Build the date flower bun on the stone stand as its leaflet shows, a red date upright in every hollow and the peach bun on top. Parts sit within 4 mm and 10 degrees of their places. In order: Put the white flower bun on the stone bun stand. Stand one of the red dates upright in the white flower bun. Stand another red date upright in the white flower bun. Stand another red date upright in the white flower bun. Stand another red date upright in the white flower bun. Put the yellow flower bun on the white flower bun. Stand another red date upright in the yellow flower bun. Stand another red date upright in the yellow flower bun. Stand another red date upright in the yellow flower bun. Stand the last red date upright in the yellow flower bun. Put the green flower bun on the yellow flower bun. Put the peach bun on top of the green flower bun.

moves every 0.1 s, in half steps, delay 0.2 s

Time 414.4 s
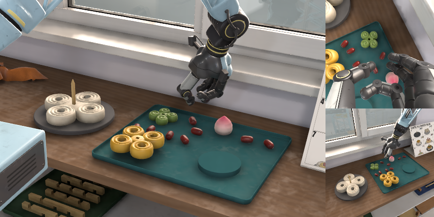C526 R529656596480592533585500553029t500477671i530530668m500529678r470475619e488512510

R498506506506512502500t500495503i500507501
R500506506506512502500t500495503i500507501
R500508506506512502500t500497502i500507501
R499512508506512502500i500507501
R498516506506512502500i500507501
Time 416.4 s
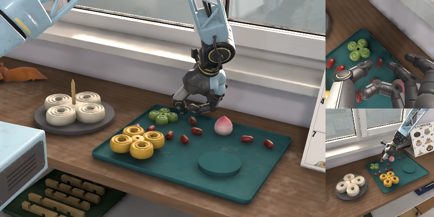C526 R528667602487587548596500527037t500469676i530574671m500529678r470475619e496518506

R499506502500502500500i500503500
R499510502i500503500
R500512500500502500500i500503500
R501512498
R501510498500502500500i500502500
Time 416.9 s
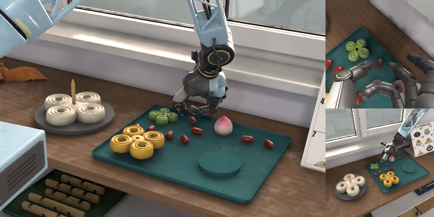C526 R528669602487587548597500525037t500469676i530580671m500529678r470475619e497519507

R498510499i500502500
R498512499500502500500i500502500
R498512499i500502500
R498512499i500502500
R499510502i500502500
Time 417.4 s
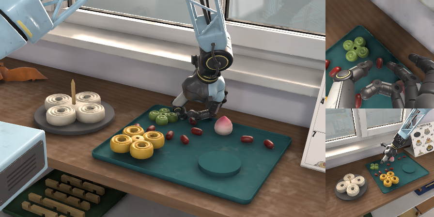C526 R528672602488587548597500523037t500469676i530583671m500529678r470475619e498521507

R499510502i500502500
R500510500i500502500
R498510499i500502500
R500506500i500502500
R500504500i500502500
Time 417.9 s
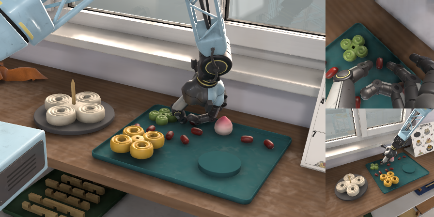C526 R528675602488587548597500523037t500469676i530586671m500529678r470475619e500523507

R500500500i500502500
Ri500502500m500499499
Ri500502500
Ri500502500
Ri500503500m500501500
hold
Ri500502500
Ri500502500
Ri500502499
Rt500500501i500502499
Ri500502499
hold
Ri500501500
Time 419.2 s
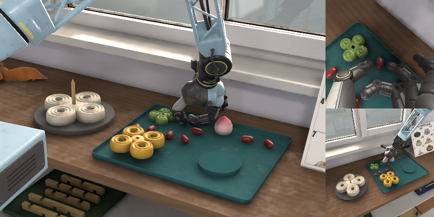C526 R528675602488587548597500523036t500469676i530596670m500529678r470475619e500523507

Rt500499499
Ri500501500
Rt500501499i500501500m500498500
Rt500503501i500501500m500498501
Ri500501500
Rt500502501i500501500m500498501
Ri500501500
Ri500502500m500498500
Rm500498500
Ri500502499m500498501
Ri500502499m500498501
Ri500502499
Rm500498500
hold
Ri500501500
Rm500498501
Ri500501500m500499501
Ri500502499
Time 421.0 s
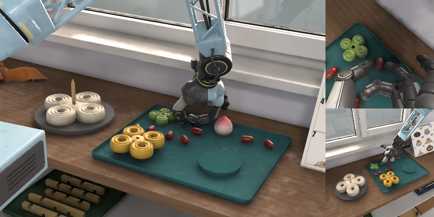C526 R528675602488587548597500523028t500471677i530603668m500522680r470475619e500523507

R498500499m500499500
hold
Ri500501500
hold
Ri500501500
R500500500t500503501i500502499m500495498
Rm500496499
Rt500503501
Rt500503501i500501500
Rt500504500i500501500
Rt500504500i500501500
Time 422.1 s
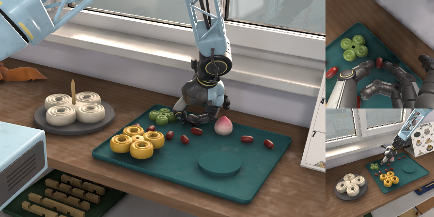C526 R528675602488587548597500524022t500474678i530607667m500519679r470475619e500523507

Rt500506499i500502499
Rt500507498i500502499
Rt500508498i500502499
Rt500508497i500502499
Rt500507498m500498500
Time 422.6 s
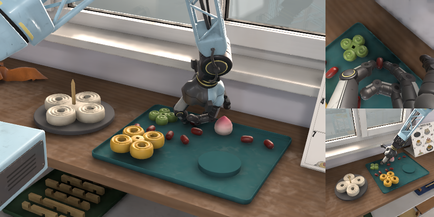C526 R528675602488587548597500523016t500479677i530610666m500519679r470475619e500523507

Rt500507498i500502499
Rt500505499
Ri500502499
R500498500t500504500
R500494500i500502499
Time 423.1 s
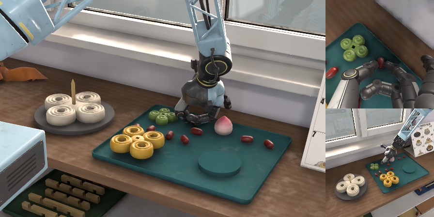C526 R528675602488587548597500523014t500484676i530612665m500521681r470475619e500523507

R499488502
R499484502
R500482500
R501482498500502500500
R499482497
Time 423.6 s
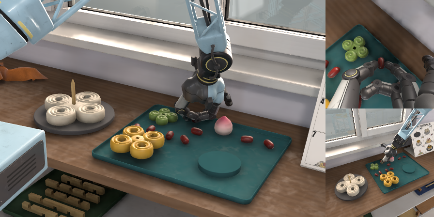C526 R528672602488587548597500523014t500484677i530614664m500522681r470475619e499521507

R499484497
R497484497
R498482495
R496482492
R497484490
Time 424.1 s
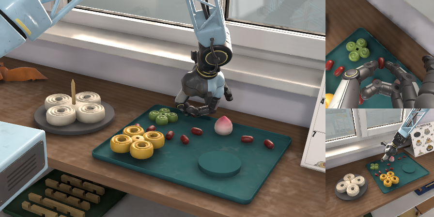C526 R527667601489587549597500523014t500484677i530614664m500522681r470475619e497518506

R496486492
R498488495
R499492496
hold
hold
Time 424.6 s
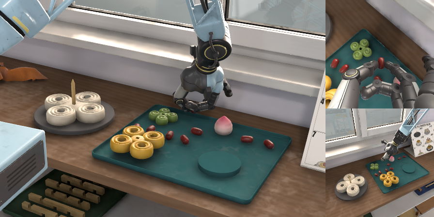C526 R526664599489587549597500523014t500484677i530614664m500522681r470475619e495514504

R498500499
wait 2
R496494501498498499500
R487488500494496498500
R472478501491494497500
R460470501485490495500
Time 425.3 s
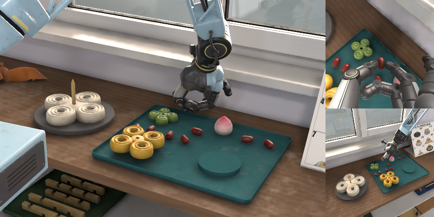C526 R526663599489587548597500524014t500484677i530614664m500522681r470475619e494513504

R451462500481488494500
R444458502479486493500
R443460506477486492500
R444464509475486492500
R443468512475486492500
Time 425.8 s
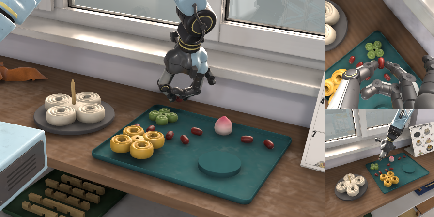C526 R514654599489594533594499533014t500484677i530614664m500522681r470475619e477504513

R440472515476486490500
R439474517477484488500
R436476520477484488500
R437478523477484488500
R437480523477484488500
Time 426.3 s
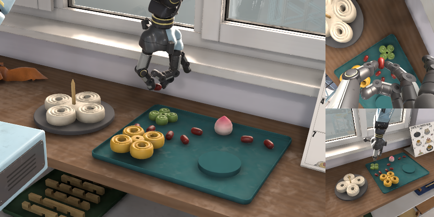C526 R498646602494599512589499546014t500484677i530614664m500522681r470475619e454499524

R435482524479484487500
R435484522479484487500
R435484524480484485500
R434486526478482484500
R432486526480482485500
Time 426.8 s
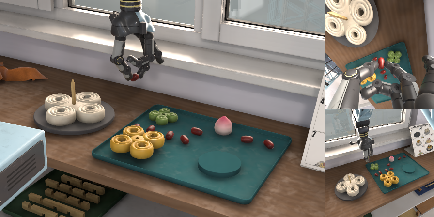C526 R481641608505600493581500558014t500484677i530614664m500522681r470475619e434501532

R433488524480484483500
R433492524480484483500
R432496526482484483500
R435498522483484482500
R437498519483482482500
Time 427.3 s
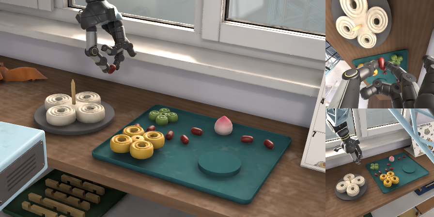C526 R464638614522595478571500570014t500484677i530614664m500522681r470475619e415506540

R439500519483482482500
R441504518486484480500
R438508515486484480500
R431512510486482480500
R431516510486482478500
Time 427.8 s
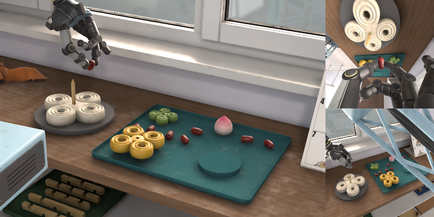C526 R447638619541586469560500580014t500484677i530614664m500522681r470475619e398514545

R434518509488484479500
R437522506488484479500
R442524502488482479500
R451528500491482478500
R462530500491484478500
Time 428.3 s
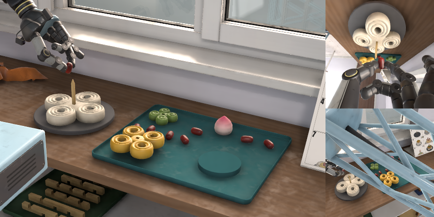C526 R430642622561572468546500589014t500484677i530614664m500522681r470475619e380526548

R473536497490484480500
R482542496492484480500
R489548494494486481500
R494552494495488484500
R497544497498492489500
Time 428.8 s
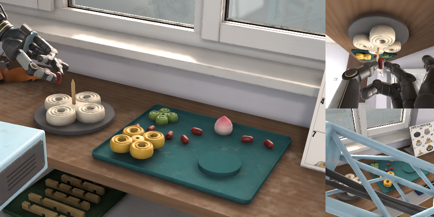C526 R422651621578556473532500595014t500484677i530614664m500522681r470475619e364539549

R499528497
R498512499501498498500
R501504498500498500500
hold
R500498500
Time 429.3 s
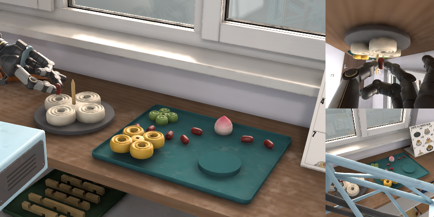C526 R422660621583550476528500596014t500484677i530614664m500522681r470475619e358549550

hold
hold
hold
R502502501
R501504503
R501506503
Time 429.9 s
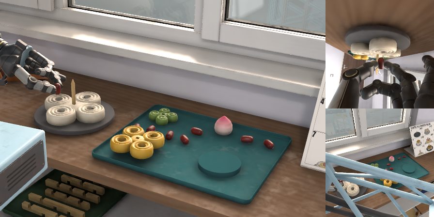C526 R422659621583550476527500596014t500484677i530614664m500522681r470475619e358548550

R501506503
R501508504
R501508504
R502508501
R503508499
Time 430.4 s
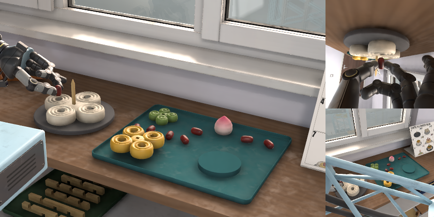C526 R422661622583550476527500596014t500484677i530614664m500522681r470475619e359550551

R501510498
R500510500
R499508502
R501506503
R502504501
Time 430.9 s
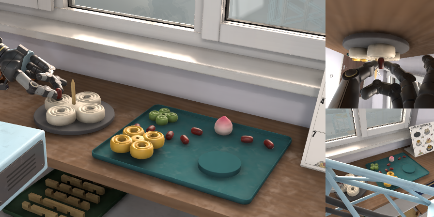C526 R422664622583550476527500596014t500484677i530614664m500522681r470475619e359552552

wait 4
R501500498
hold
R499502496
hold
R499502497
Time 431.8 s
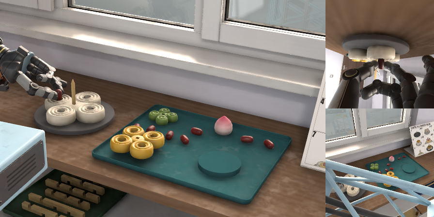C526 R422665622583550476527500596014t500484677i530614664m500522681r470475619e359553552

R500502500
R500504500
hold
R500502500
R500500500t500505498i500502499
